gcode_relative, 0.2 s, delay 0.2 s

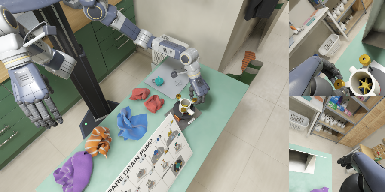R 544 -59 527, 0 0 -100, 100 0 0, 96, tips 15 -12 123, 21 106 124, 4 106 125, -13 107 122, -28 104 102. L 539 501 142, 0 0 -100, -100 -6 0, 14, tips 23 -32 124, 24 -63 125, 5 -59 124, -10 -41 58, -21 -40 53. Base. Camera 929 82 966, -54 20 -82, 44 90 -7

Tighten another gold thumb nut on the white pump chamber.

T2 G91 G1 X0.0 Y0.0 Z0.0 A0.0 B0.1 C-6.1 S0.1
T2 M100 (thumb) -1.4 0.3 -0.1
